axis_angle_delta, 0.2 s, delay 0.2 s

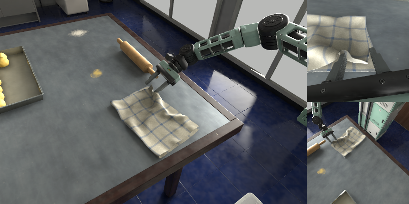R 813 138 37, 0 87 -49, 96 14 26, 52. Camera 199 568 665, 58 -42 -69, -55 -84 5

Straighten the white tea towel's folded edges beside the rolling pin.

position: 0.1 -1.8 4.9; rotation: -0.93 0.28 -0.22 6.8
